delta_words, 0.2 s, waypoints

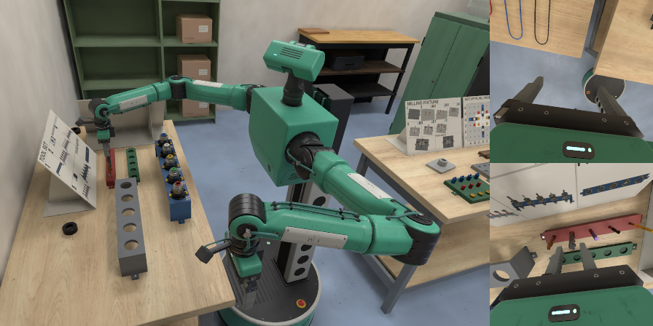R -547 827 1243, 0 100 0, -32 0 95, 34. L 42 654 475, 0 100 0, -34 0 94, 110. Base. Camera 960, 5 56 83, 100 -9 0

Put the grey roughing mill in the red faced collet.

R down 13 away 2 tipright 1 L right 0 tipaway 0 B500500500
